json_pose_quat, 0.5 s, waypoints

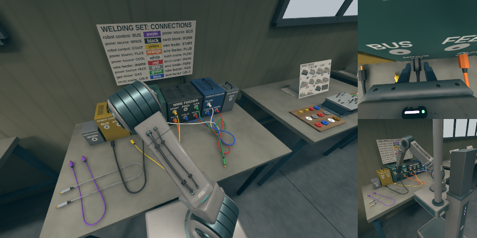R 626 197 56, 49 3 -87, 6 -100 0, 35. Base. Camera 3 127 681, 71 -21 -67, -29 -96 0
{"arm": {"position": [0.626, 0.197, 0.056], "rotation": [0.009, -0.967, -0.029, -0.253], "gripper": 0.035}, "base": [0.000, 0.000, 0.000]}

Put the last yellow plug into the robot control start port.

{"arm": {"position": [0.606, 0.209, 0.086], "rotation": [0.011, -0.965, -0.031, -0.259], "gripper": 0.032}}
